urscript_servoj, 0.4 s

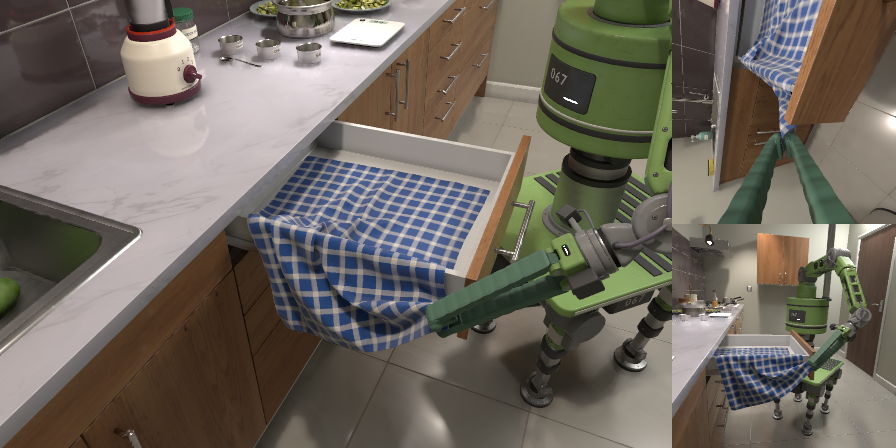R joints -52 77 69 -80 54 35, 719 418 834, 75 -32 -57, -60 2 -80, 2. Torso joints 73. Camera 1032 887 1440, -24 -75 -61, -94 33 -4
servoj([-0.9047, 1.3431, 1.2052, -1.3899, 0.9339, 0.6164])
rq_move(252)
set_torso([0.073])

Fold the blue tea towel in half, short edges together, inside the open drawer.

servoj([-0.8668, 1.1957, 1.3086, -1.2804, 0.8806, 0.7874])
rq_move(254)
